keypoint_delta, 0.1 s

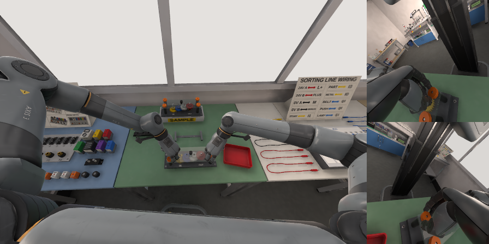R 151 605 252, -1 100 -1, -71 -1 -71, 18, tips 16 29 123, 25 65 125, 6 63 124, -14 43 56. L -67 603 252, 0 100 3, -76 -2 66, 5, tips 12 -37 122, 25 -66 126, 6 -50 121, -14 -42 56. Base. Camera 1505, 0 78 62, 100 0 0

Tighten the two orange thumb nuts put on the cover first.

R499500499491500489512500511t504529488i499483494m500486493r500500500 L495501493502501495494500501t508474488i498523492m500504497r500500500 B500500500
